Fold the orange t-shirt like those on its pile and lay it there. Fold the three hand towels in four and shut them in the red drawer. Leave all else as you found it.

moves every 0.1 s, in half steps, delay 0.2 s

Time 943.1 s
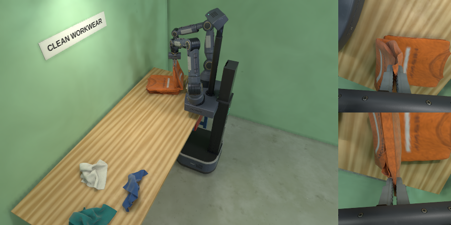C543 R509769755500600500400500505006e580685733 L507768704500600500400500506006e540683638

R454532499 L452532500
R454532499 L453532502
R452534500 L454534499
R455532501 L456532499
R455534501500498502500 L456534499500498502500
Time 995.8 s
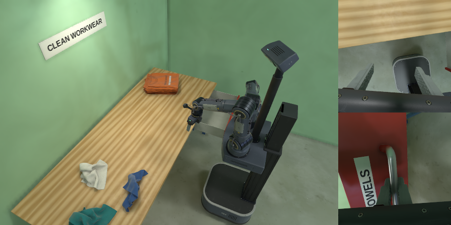C543 R655876641416541536537591484012e677784647 L536776516487599511562500578080e593682459

R540498477
R538498478
R540500477
R545502474500500498500
R542506477
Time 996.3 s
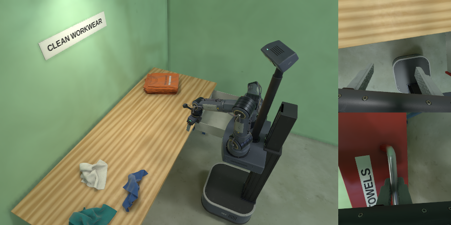C543 R662875638416540537537592484012e682786645 L536776516487599511562500578080e593682459

R536510480
R533512483
R528516487496500491507
R524518488
hold
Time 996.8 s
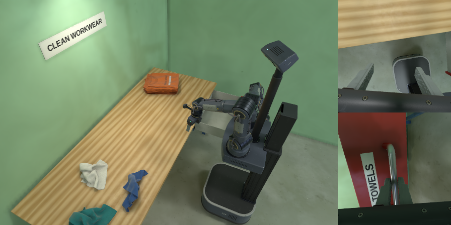C543 R666873636414536537533593486013e686787643 L536776516487599511562499578080e593682459

hold
hold
R524516488495500489507
hold
R522516488
hold
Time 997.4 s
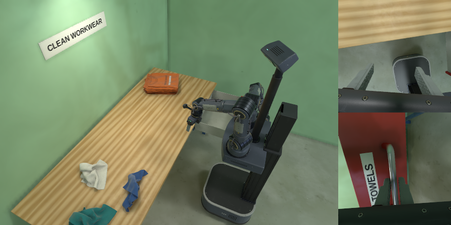C543 R666874636415536537533593485015e686787643 L536776516487599511562499578080e593682459

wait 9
R515514492496500491529
R507510494
hold
R511510493
R521494493e515488496
R535484485e538480486
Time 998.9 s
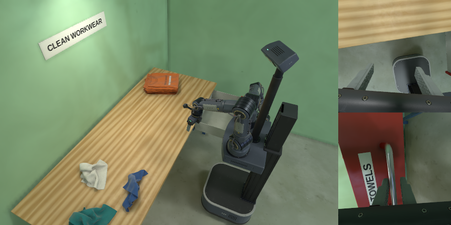C543 R667875635416539537536592484028e686787643 L537776516487599511562500578080e593682459

R546474480
R545464480501498498500e536464489
R528450487498492490500e521436503
R508436492496484485500
R496420499496480483500
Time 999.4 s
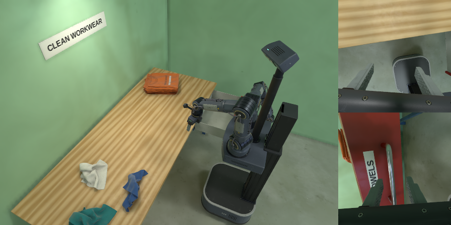C543 R676870632416541536538591484044e693782640 L537776516487598511562500578080e593682459

R492408502495480481500
R491404504493482481500
R489402505493482481500e430386518
R486412503496480483500
R485418504497480482505
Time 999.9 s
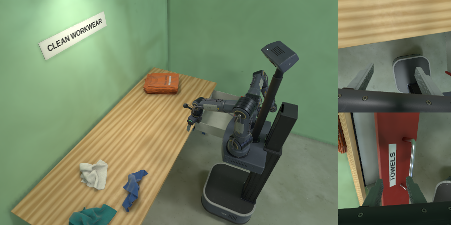C543 R676849632420556522554583487044e685755647 L537776516487598511562500578080e593683459

R484432502500478484500
R484436502502476483510
R482442503502474483500
R480446501502476483514
R478450502504476484500e440428466
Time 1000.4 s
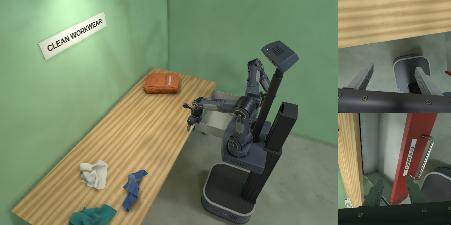C543 R672830633428569507569573497044e668729645 L537776516487599511562500578080e593682459

R478452502504476484505
R476452504504474483500
R476452504504476483504
R476452502504476483500
R475454500502476483505
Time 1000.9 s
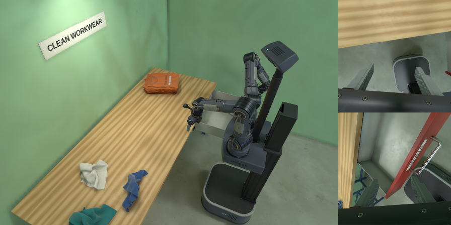C543 R667817634439579494578561515063e653710635 L536776516487599511562500578080e593683459

R475454500502474483500
R475454500504474483505e491440418
R475452500504476484500e512442408
R475450498502476485505e558444394
R477450498502476485500
